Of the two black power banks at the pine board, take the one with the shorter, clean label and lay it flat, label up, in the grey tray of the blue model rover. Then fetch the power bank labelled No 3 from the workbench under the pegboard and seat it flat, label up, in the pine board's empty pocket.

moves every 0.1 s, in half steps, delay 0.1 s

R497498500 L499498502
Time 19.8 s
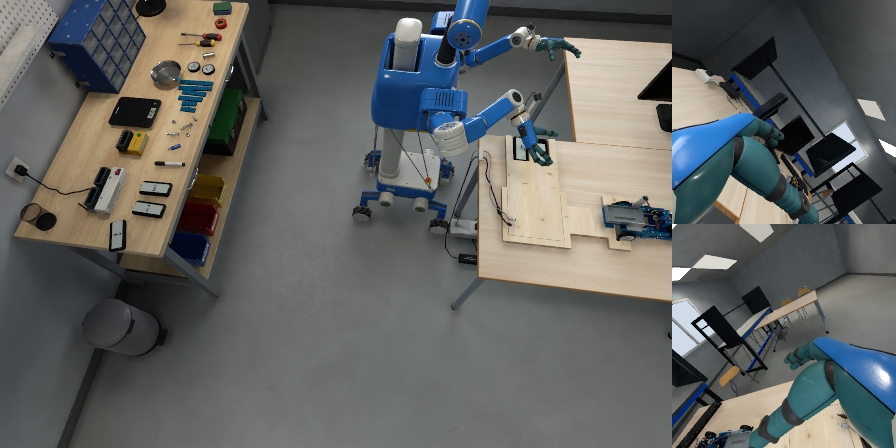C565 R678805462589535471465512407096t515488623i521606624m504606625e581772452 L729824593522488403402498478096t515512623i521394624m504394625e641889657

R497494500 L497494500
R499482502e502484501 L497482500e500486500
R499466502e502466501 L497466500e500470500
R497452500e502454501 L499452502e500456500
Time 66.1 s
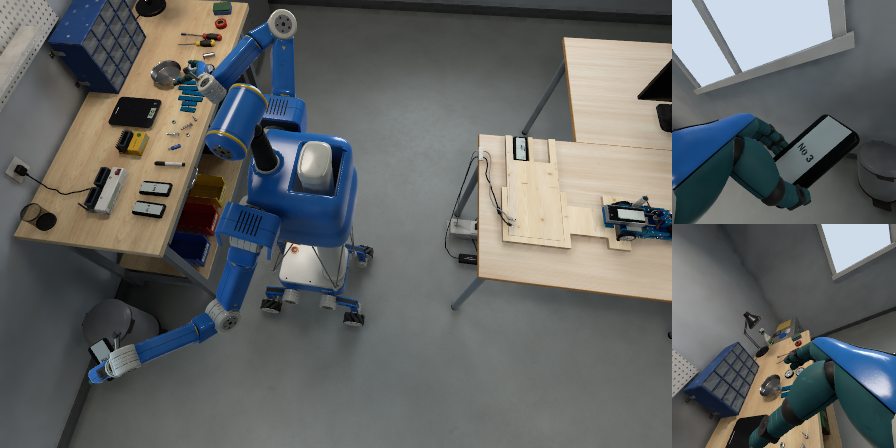C565 R346772537410535525531512595096t515488623i521606624m504606625e443739552 L294844285473594523581509558060t516494625i521419626m504419625e386842327

hold
hold
L503494505
hold
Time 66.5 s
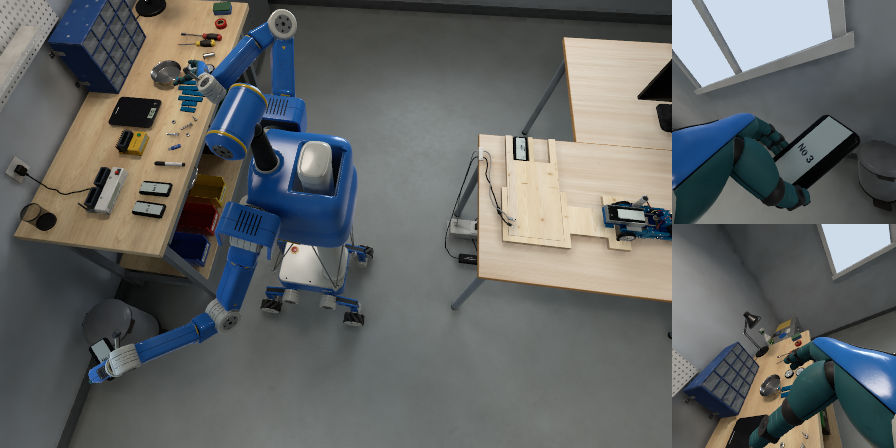C565 R346772537410535525531512595096t515488623i521606624m504606625e443739552 L294844285473594523581509558060t515494625i521419625m504419625e386842327

hold
hold
hold
B499499504
B496497512
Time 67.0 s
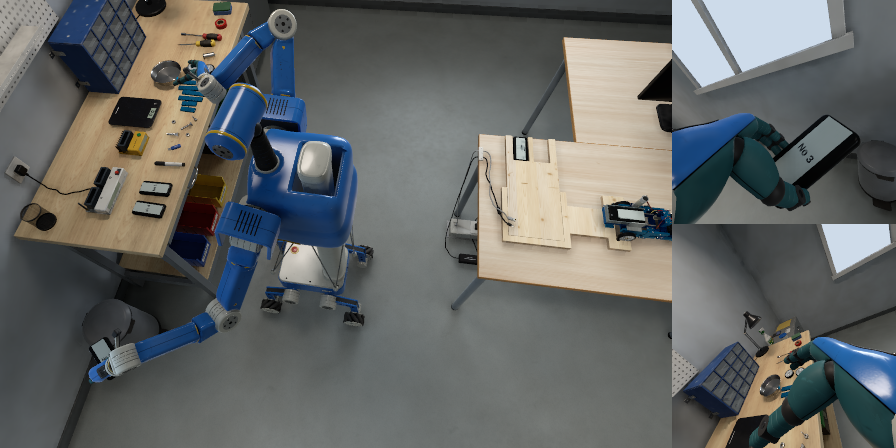C565 R346772537410535525530512595096t515488623i521606624m504606625e442739552 L294844285474594523581509558060t515494625i521419625m504419625e387842327

B493494521
L506490502502500501500 B490491529
L507490503 B487489537
B485487545
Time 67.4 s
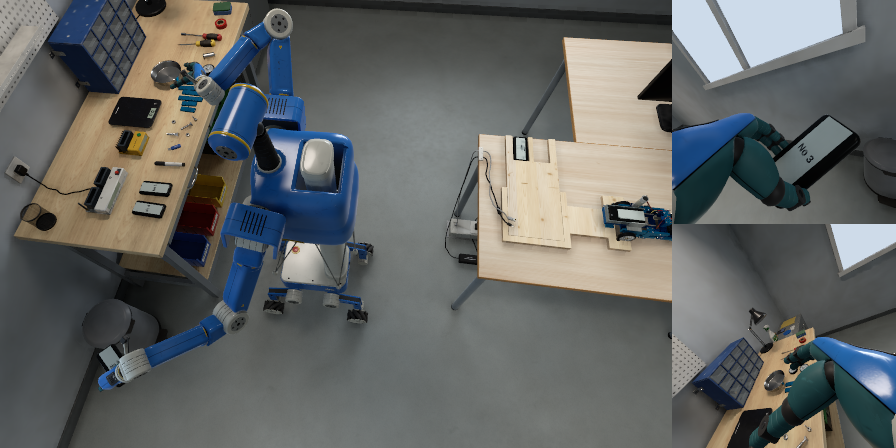C565 R342772531408535518524512596096t515488623i521606624m504606625e437740554 L308844277472594521577508564060t515494625i521419625m504419625e400842325

B483485552
B480483559
B478481566
B477479570
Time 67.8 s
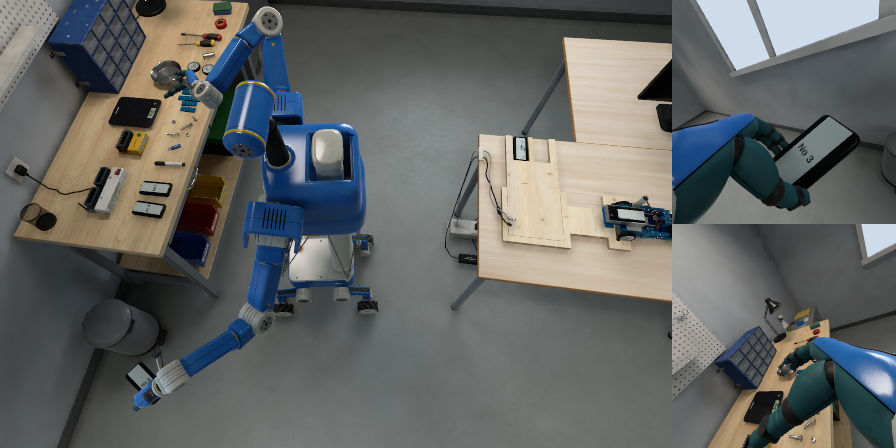C565 R336772519406535503508512599096t515488623i521606624m504606625e425740557 L343844263469594517565508575060t515494625i521419625m504419625e428842325

B475477575
B474476579
B474475582
B473475584
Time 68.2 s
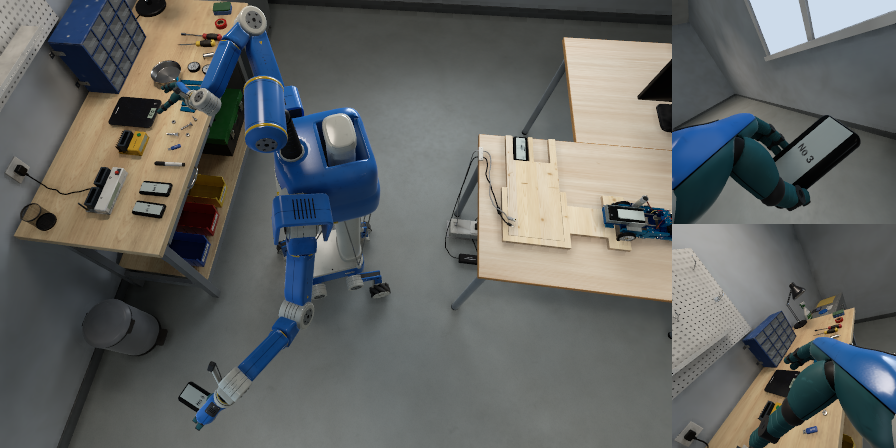C565 R331772503407535485489512599096t515488623i521606624m504606625e412740558 L388844253466593510550508586060t515494625i521419625m504419625e455842330

B473475584
B473475584
B473475583
B474476581
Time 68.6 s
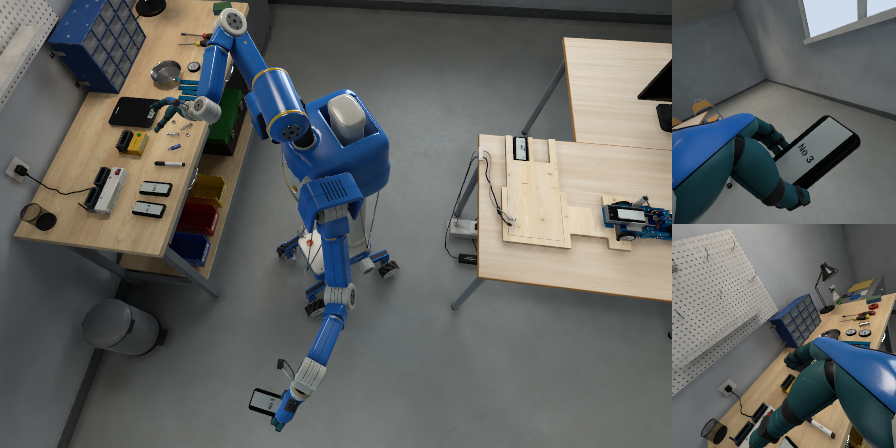C565 R329772479415535460462512592096t515488623i521606624m504606625e390740553 L454844255464593500524508597060t515494625i521419625m504419625e500842349

Lt503467495i500520497m500513497 B475476578
B476478574
B477480569
B479481564
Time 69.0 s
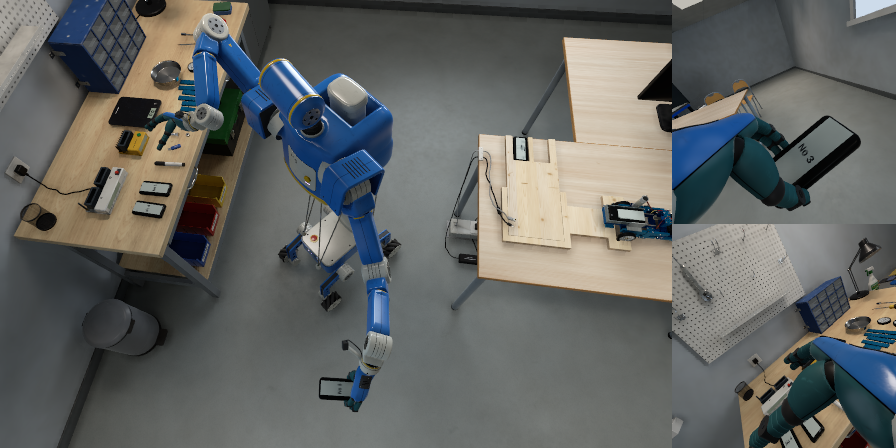C565 R333772461426535442442512581096t515488623i521606624m504606625e376739546 L505844270465593492501509600060t515494625i522419626m504419625e528842372

B480482559
B483485552
B485488544
B488489537
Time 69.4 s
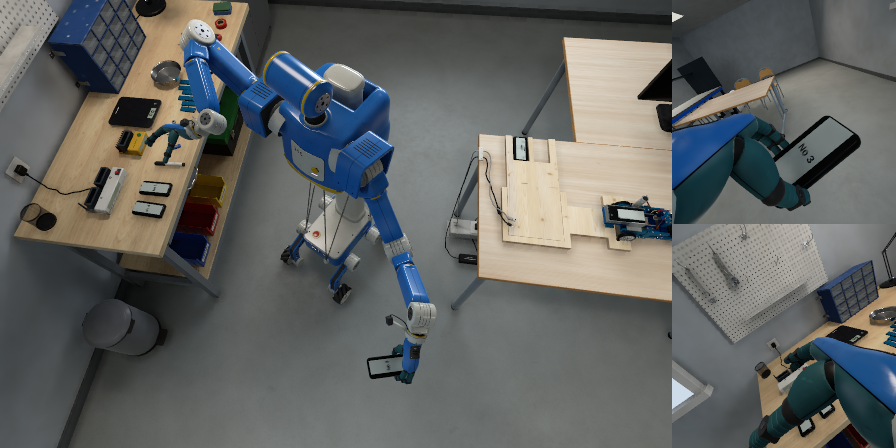C565 R338772447437535430429512570096t515488623i521606624m504606625e367739539 L540843288467593486484509598060t515494625i522419626m504419625e545842391

B490492529
B494494520
B496497511
B498499505
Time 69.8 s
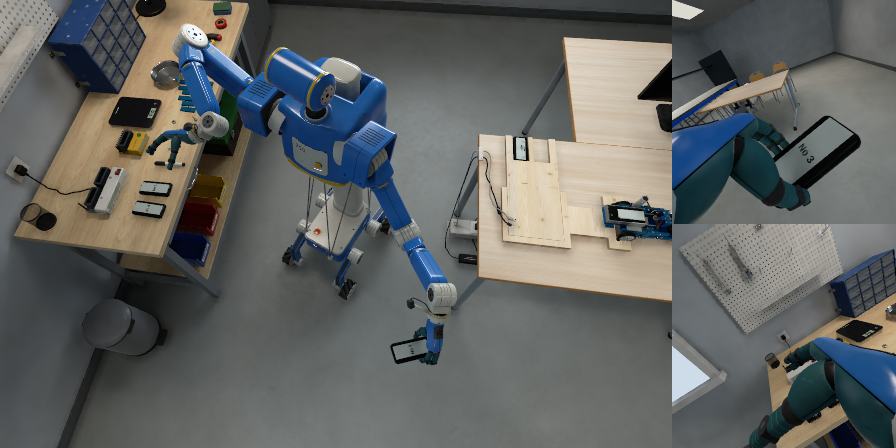C565 R341772441443535426424512564096t515488623i521606624m504606625e363739536 L554844298468593484477509597060t515494625i522419626m504419625e551842400

B497502507
B495503514
L503496502500500500500 B491505523
B488507532
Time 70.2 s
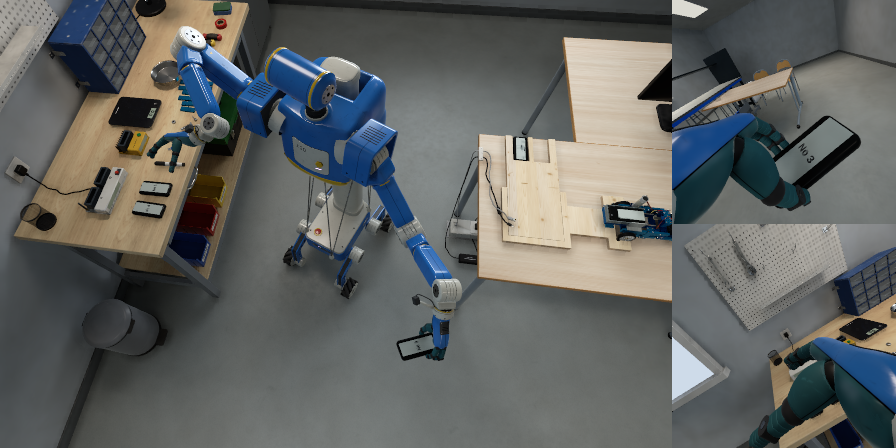C565 R344772437445535424422512561096t515488623i521606624m504606625e364739533 L562844302469594483474509596060t515494625i522419626m504419625e557842404

B484508540
B481509547
Lt504466495 B478511555
L502494504 B476512561
